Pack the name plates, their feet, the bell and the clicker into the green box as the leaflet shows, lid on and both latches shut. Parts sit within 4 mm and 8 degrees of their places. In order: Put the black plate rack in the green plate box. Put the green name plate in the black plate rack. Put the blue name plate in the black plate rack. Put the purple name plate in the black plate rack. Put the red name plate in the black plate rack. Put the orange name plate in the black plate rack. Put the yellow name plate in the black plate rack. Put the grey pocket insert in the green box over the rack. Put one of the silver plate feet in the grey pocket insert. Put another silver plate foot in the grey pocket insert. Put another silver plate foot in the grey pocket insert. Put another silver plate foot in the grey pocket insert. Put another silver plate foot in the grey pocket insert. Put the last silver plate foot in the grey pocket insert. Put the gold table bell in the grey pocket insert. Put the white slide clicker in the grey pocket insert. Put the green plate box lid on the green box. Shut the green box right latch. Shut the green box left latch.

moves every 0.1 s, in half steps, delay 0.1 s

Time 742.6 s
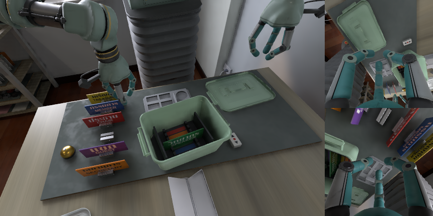C550 R458594351500600499474501597030t500476647i520511647m480512647e394524372 L574571368500600500536500407023t500520646i517490646m483490646e616530422

R380508564502508499500
R383514563500508500500
R398534557501508502500
R418558546501506502500
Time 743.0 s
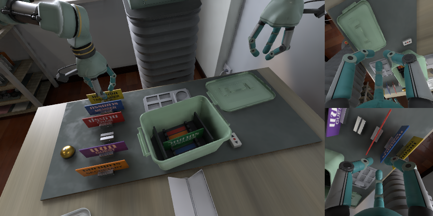C550 R439596360501600500479500598030t500476647i520511647m480512647e376526386 L574571368500600500536500407023t500520646i517490646m483490646e616530422

R449578531
R474586517
R492580507
R499568503500500500500
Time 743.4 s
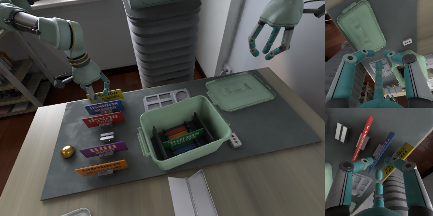C550 R430608365500600500481500598030t500476647i520511647m480512647e369531394 L574571368500600500536500407023t500520646i517490646m483490646e616530421

R501552502
R499538504
R499522504
hold
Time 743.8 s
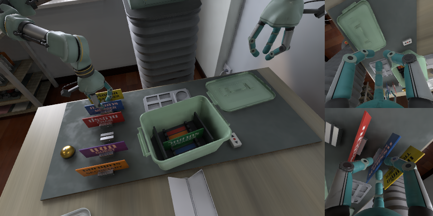C550 R430616365500600500481500598030t500476647i520511647m480512647e370535393 L574571368500600500536500407023t500520646i517490646m483490646e616530421

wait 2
R503498501
hold
Rt500509500i495497500m508495500
Rt500512500m509494500
